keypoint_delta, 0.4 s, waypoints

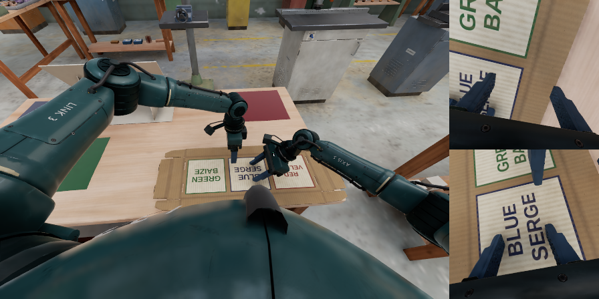R 112 543 327, -62 78 -4, -6 0 100, 60. L 31 523 402, 0 100 -6, -6 6 100, 80. Base. Head 10 52. Camera 561, 0 79 62, 100 0 0

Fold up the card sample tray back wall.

R501505490502502504502502496 L501500500499500500497500500 B500500500 E499500
